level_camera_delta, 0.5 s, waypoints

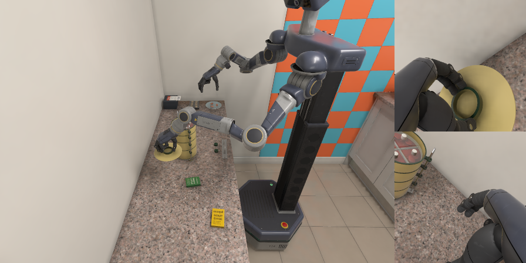R 59 550 1212, 0 100 0, -99 0 -14, 83, tips 15 -2 124, 24 96 126, 7 96 125, -10 40 66, -21 39 60. L -169 681 800, 1 100 0, 100 -1 -2, 44, tips 15 -17 124, 24 -77 125, 6 -75 125, -10 -43 56, -22 -41 50. Base. Camera 872, -2 58 81, 100 3 0

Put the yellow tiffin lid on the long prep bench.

R500500500500500500499t500500500i500500500m500500500r500500499l500500500 L479607490500500501485t502480496i499512498m500509497r500501500l500500500 B500500500
